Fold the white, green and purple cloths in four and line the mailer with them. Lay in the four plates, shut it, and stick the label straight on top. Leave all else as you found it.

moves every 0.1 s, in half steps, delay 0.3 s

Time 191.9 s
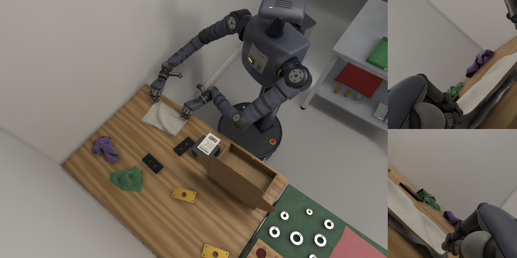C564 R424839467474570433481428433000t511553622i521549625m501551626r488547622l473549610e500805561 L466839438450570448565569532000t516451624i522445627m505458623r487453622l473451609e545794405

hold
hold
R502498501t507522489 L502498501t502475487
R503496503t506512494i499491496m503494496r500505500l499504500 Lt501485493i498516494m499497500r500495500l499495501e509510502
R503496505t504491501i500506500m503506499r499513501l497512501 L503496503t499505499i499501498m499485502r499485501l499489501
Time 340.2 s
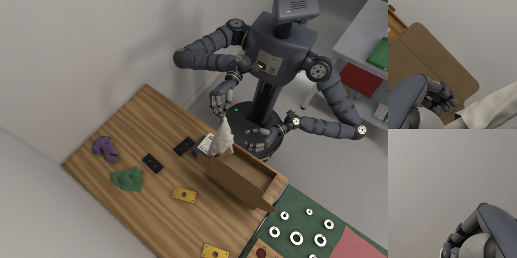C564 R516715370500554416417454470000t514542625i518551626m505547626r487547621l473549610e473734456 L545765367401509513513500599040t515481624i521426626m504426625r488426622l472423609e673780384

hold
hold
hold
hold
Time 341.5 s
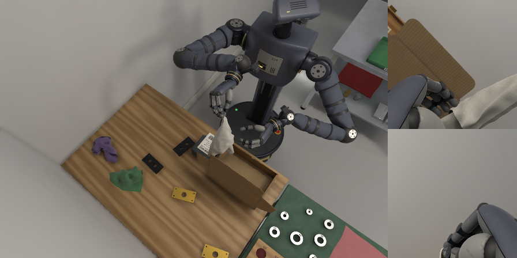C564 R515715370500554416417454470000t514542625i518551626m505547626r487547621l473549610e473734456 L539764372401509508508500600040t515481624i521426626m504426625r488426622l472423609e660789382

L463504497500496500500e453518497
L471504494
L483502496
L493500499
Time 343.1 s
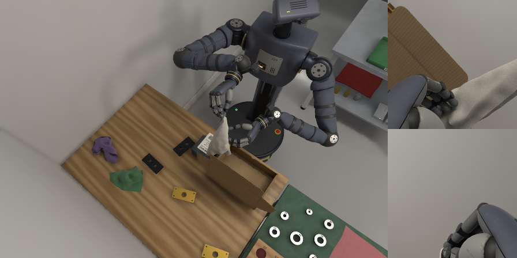C564 R516715370500554416417454470000t514542625i518551626m505547626r487547621l473549610e473734456 L527765372400509503503500600040t515481624i521426626m504426625r488426622l472423609e647794381

hold
hold
hold
hold
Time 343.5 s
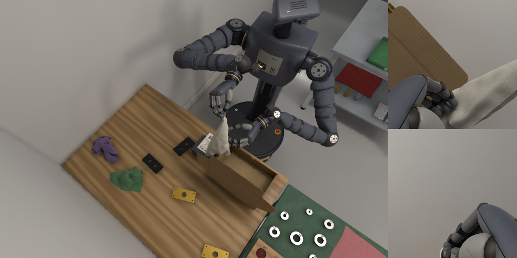C564 R516715370500554416417454470000t514542625i518551626m505547626r487547621l473549610e473734456 L527765372400509503503500600040t515481624i521426626m504426625r488426622l472423609e647794381

hold
hold
R500500500499498502500 L507500501
R500500500497496503500 L517500501500502500500
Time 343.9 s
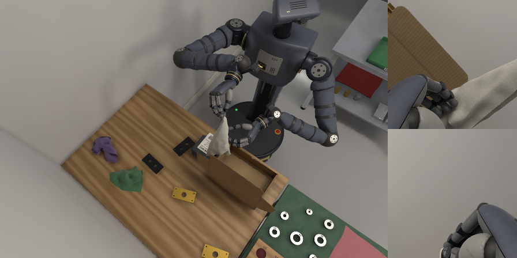C564 R516715370500554416417454470000t514542625i518551626m505547626r487547621l473549610e473734456 L527765372400509503503500600040t515481624i521426626m504426625r488426622l472423609e647794381

R500500503496492507500 L531498500500506500500
R503500503492490512500 L544496501500510500500
R502502501493488515500 L551496501500512500500
R499502502493486515500 L553496503500512500500e579456509
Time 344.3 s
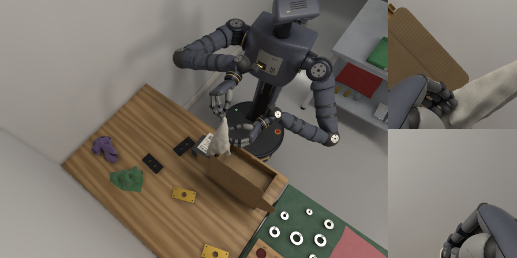C564 R515715369501553415418452469000t514542625i518551626m505547626r487547621l473549610e472735457 L530765372400509504504500600040t515481624i521426626m504426625r488426622l472423609e652793381

R499500502493486515500 L547496503500510500500e570456510
R499500502493488515500 L540496502500508500500e559460511
R499500502493486515500 L530498502500506500500e543470511
R500500500491486514500 L521500500500504500500e530478507
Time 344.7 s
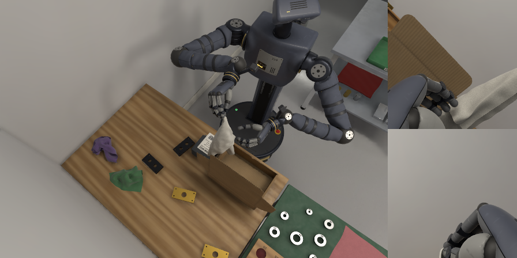C564 R516715370504549413427442464000t514542625i518551626m505547626r487547621l473549610e468737462 L541764372401509512512500599040t515481624i521426626m504426625r488426622l472423609e668784383

R497500500490486515500
R499502502491486516500 L503500500
R497502500493486515500 L500500500
R497502500493486515500
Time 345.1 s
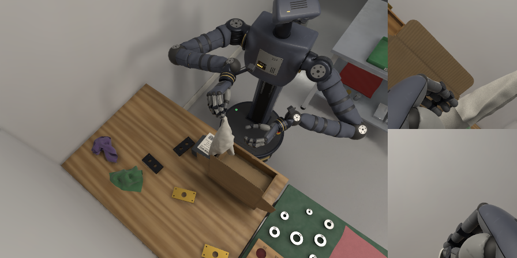C564 R516715370507545411438432461000t514542625i518551626m505547626r487547621l473549610e465740467 L547764373402509516516500599040t515481624i521426626m504426625r488426622l472423609e675779384

R500500500491486516500
R498500499491484516500
R498502499491484516500
R497500500491486516500e488502527
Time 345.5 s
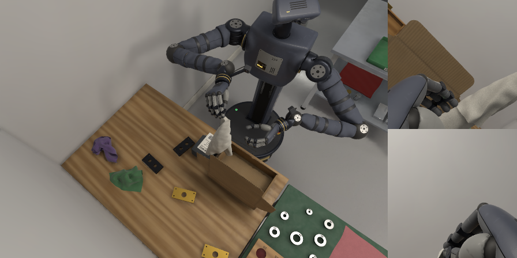C564 R515715370511541409450423459000t513542625i518551626m504548626r487547621l473549610e462742472 L547764373402509516516500599040t515481624i521426626m504426625r488426622l472423609e675779384

R500500503491486516500
R499498504491484516500
R499500502491484516500
R497500500490484518500
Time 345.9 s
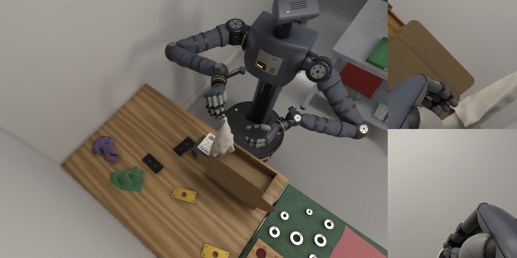C564 R515715369517537409465415460000t513542625i518550625m504548626r487547621l473549610e460743477 L547764373402509516516500599040t515481624i521426626m504426625r488426622l472423609e675779384

R497500500490484518500
R497500500491484516500
R500500500491484516500
R500502500490484518500
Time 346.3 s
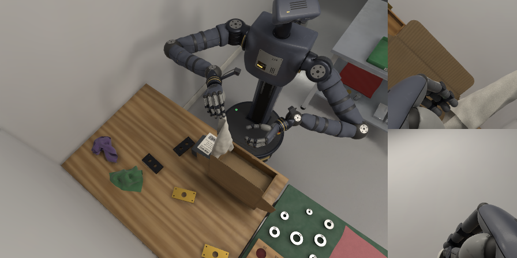C564 R515715370523534409481409462000t513542625i518550625m504548626r487547621l473549610e458746482 L547764373402509516516500599040t515481624i521426626m504426625r488426622l472423609e675779384

R500502500490484518500
R497500500491486516500
R497498500495490512500
R500500500496492507500
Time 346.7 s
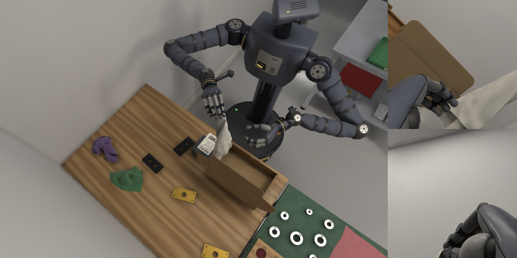C564 R515716370529531410498406467000t513542625i518550625m504548626r487547621l473549610e458748484 L547764373402509516516500599040t515481624i521426626m504426625r488426622l472423609e675779384

hold
hold
hold
hold
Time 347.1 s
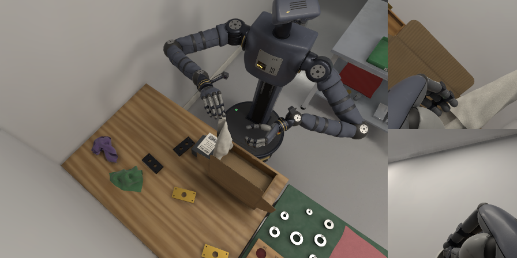C564 R515716370533530411508405471000t513542625i518550625m504548626r487547621l473549610e458749484 L547764373402509516516500599040t515481624i521426626m504426625r488426622l472423609e675779384

hold
hold
hold
hold
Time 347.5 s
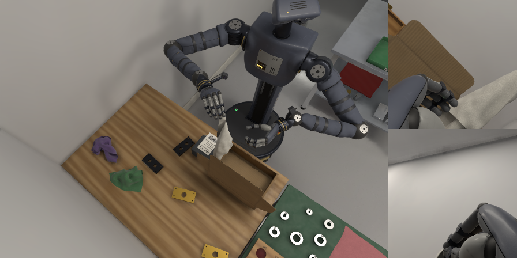C564 R515716370533530411508405471000t513542625i518550625m504548626r487547621l473549610e458749484 L547764373402509516516500599040t515481624i521426626m504426625r488426622l472423609e675779384

hold
hold
hold
hold
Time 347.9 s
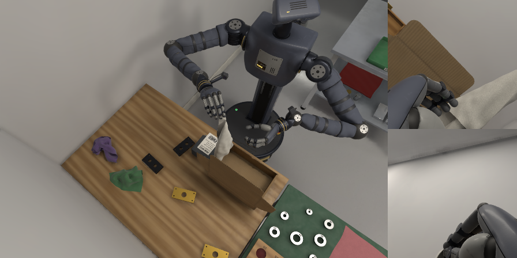C564 R515716370533530411508405471000t513542625i518550625m504548626r487547621l473549610e458749484 L547764373402509516516500599040t515481624i521426626m504426625r488426622l472423609e675779384

hold
hold
hold
hold
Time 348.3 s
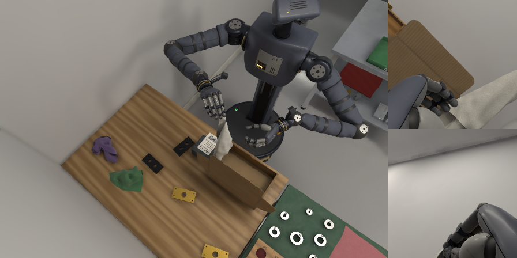C564 R515716370533530411508405471000t513542625i518550625m504548626r487547621l473549610e458749484 L547764373402509516516500599040t515481624i521426626m504426625r488426622l472423609e675779384

hold
hold
hold
hold
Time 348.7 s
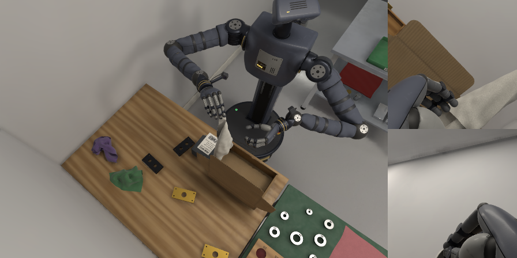C564 R515716370533530411508405471000t513542625i518550625m504548626r487547621l473549610e458749484 L547764373402509516516500599040t515481624i521426626m504426625r488426622l472423609e675779384

hold
hold
hold
hold
hold
